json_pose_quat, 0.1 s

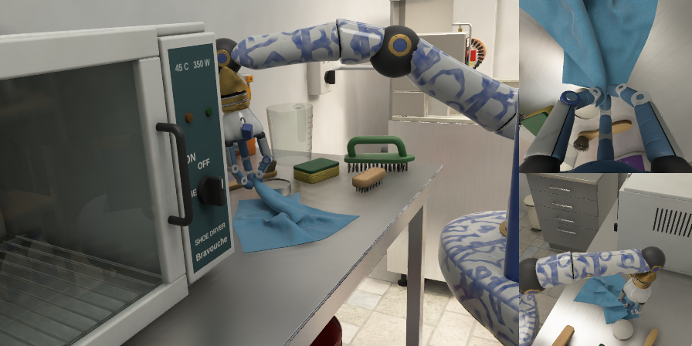R 273 522 51, -9 -14 -99, 52 84 -17, 4, tips 0 -7 146, 9 6 147, -9 6 147. Camera -704 714 374, 93 -20 -30, -23 -97 -7
{"arm": {"position": [0.273, 0.522, 0.051], "rotation": [0.025, -0.274, -0.958, 0.079], "gripper": 0.004, "thumb": [0.000, -0.007, 0.146], "index": [0.009, 0.006, 0.147], "middle": [-0.009, 0.006, 0.147]}}

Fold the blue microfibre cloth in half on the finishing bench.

{"arm": {"position": [0.280, 0.529, 0.039], "rotation": [0.024, -0.262, -0.962, 0.079], "gripper": 0.001, "thumb": [0.000, -0.006, 0.146], "index": [0.008, 0.005, 0.147], "middle": [-0.008, 0.005, 0.147]}}
